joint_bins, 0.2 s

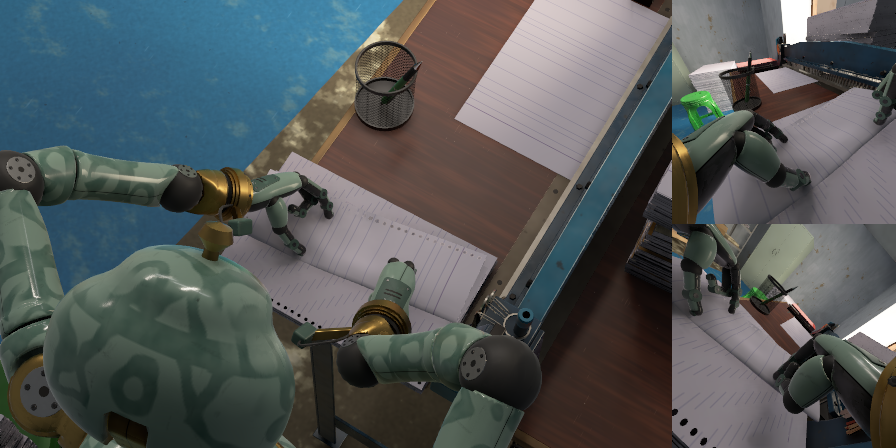R joints 114 -1 44 116 35 64 -42, 415 9 49, 26 7 -96, 96 12 26, 0, tips 18 37 67, 14 42 105, 5 36 62. L joints 105 55 40 102 21 0 -57, 441 144 33, -4 -62 -78, -100 6 0, 32, tips 15 -7 105, 14 -67 105, 5 -37 61. Torso joints 659. Camera -35 -206 1309, 35 23 -91, 53 -84 -1

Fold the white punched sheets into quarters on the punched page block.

121 125 121 125 124 133 130 0 128 128 128 128 125 127 128 128 128 128 129 128 128 128 128 128 100 128 128 128 128 128 128 128 128 128 128
